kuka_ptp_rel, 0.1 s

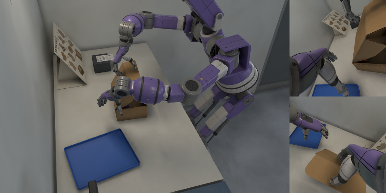R joints 126 15 -78 76 86 -91 70, 554 39 245, -41 23 -88, 90 -5 -43, 67, tips 15 6 124, 21 88 125, 4 88 125, -13 88 121. L joints 111 36 -68 56 97 -70 -40, 669 202 157, 0 0 -100, -58 82 0, 96, tips 15 13 123, 21 -106 124, 4 -106 125, -13 -107 121. Torso joints 383. Base. Camera 758 1210 1063, -19 -74 -64, -97 25 0

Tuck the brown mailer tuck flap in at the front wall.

R: PTP_REL {A1 -0.54, A2 1.06, A3 -0.59, A4 3.92, A5 -2.23, A6 1.21, A7 2.54}
R: GRIP(67.1)
